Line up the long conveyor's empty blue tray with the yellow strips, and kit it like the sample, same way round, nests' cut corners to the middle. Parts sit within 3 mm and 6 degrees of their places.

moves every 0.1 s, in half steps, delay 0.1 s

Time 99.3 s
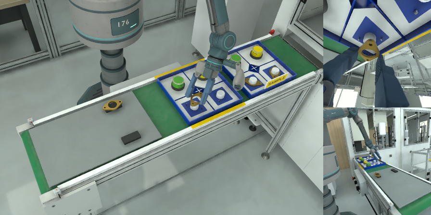C552 R552743451477581445586491450048e527608513

R586506552500480498500
R575508550502478498500
R566510544502480498500
R554510534500482500500
R542510526500482500500
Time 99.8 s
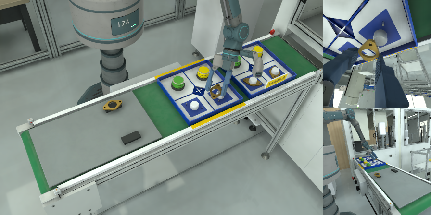C552 R572746463487580442594491466048e535612524

R526508519500486498500
R517502513502492498500
hold
hold
hold
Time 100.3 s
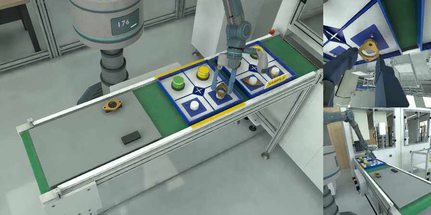C552 R576747466492581442596490473048e537613526

R498496500
R498498500
R498500500
R498502500500498500500
R498508500
R496514501
